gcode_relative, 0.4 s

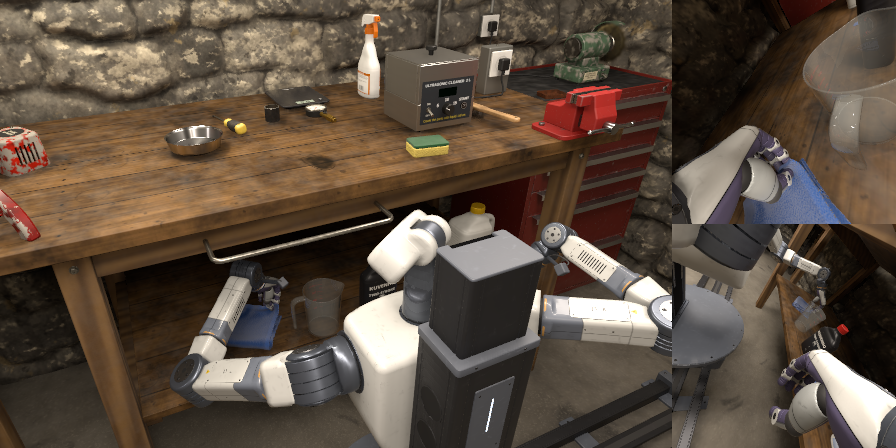R 198 -394 621, 0 -2 -100, 50 87 -1, 30, tips 15 24 125, 21 70 126, 4 69 125, -13 70 121, -28 72 109. L 606 156 490, -1 1 -100, -74 67 2, 1, tips 16 -43 121, 21 -60 125, 4 -58 124, -12 -56 122, -28 -58 110. Base. Camera -574 456 1477, 79 -35 -50, -41 -91 -2

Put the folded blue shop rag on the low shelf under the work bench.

T1 G91 G1 X0.0 Y0.0 Z0.0 A0.0 B0.0 C0.0 S30.1
T2 G91 G1 X-3.2 Y-0.6 Z-22.8 A-0.9 B-1.1 C-0.4 S0.0
